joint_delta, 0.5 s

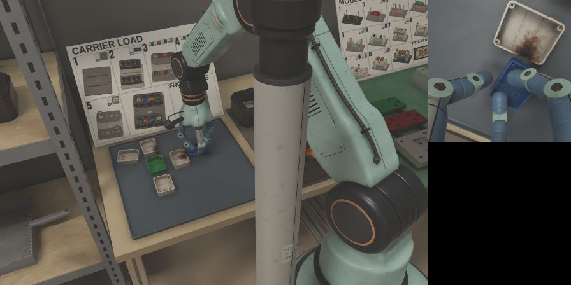R joints -15 34 96 1 50 22, 457 141 38, -15 2 -99, 98 -14 -15, 20, tips 0 -18 147, 16 9 147, -15 9 147. Torso joints 280. Base. Camera -282 371 744, 70 -26 -67, -37 -93 -2

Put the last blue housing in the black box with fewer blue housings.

R502519500501481498502t500500500i501501500m498500500
